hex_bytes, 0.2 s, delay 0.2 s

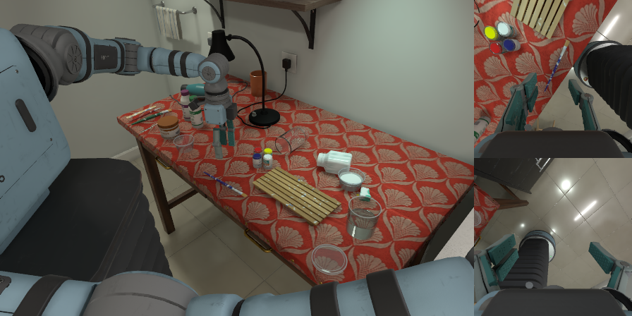R 142 385 82, 0 100 0, -7 0 -100, 120. L -77 509 759, 0 100 0, -33 0 -94, 57. Camera 651, -4 59 81, 100 7 0

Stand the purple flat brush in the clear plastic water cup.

80080080080080080000072680099C81180E9DDCC7
